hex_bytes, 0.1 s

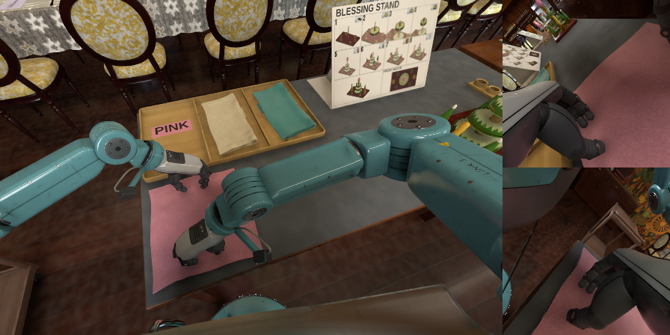R -104 491 110, -1 100 0, -96 -1 -29, 37, tips 15 17 125, 21 69 127, 4 70 125. L -153 491 285, 0 100 0, -95 1 -32, 33, tips 15 -19 125, 22 -68 126, 4 -66 126. Base. Head -8 55. Camera 509, 0 82 57, 100 0 0

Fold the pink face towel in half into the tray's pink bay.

800800800800800800BFE80D8348008017D78028007E67FD800800800800800800D2A8017E87F67F48137FA8007D6804800800800800800
